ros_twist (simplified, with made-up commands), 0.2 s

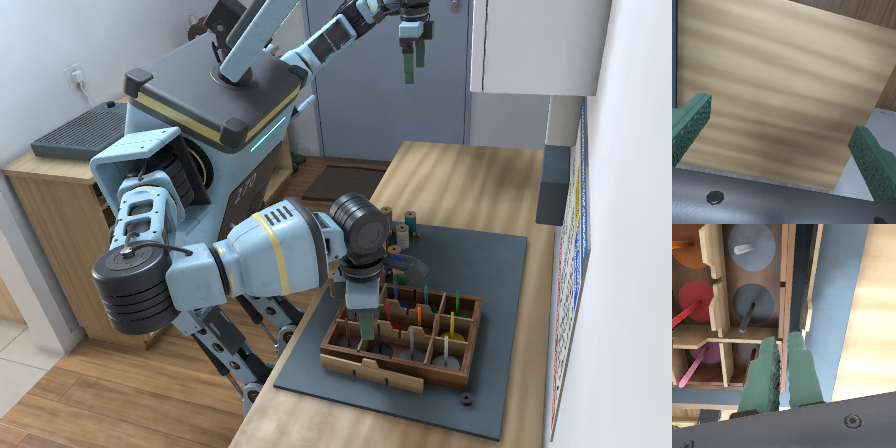R 471 -337 106, 0 0 -100, 27 -96 0, 9. L 401 344 308, 0 0 -100, 0 100 0, 110. Base. Camera 700 -957 751, -33 77 -55, 94 33 -9

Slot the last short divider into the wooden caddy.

right_twist: {linear: {x: 0.011, y: -0.049, z: -0.022}, angular: {x: 0.01, y: 0.00, z: -0.71}}
right_gripper: {position: 0.009}
left_twist: {linear: {x: 0.000, y: 0.000, z: 0.000}, angular: {x: 0.00, y: 0.00, z: 0.00}}
left_gripper: {position: 0.110}
cmd_vel: {linear: {x: 0.000, y: 0.000}, angular: {z: 0.00}}
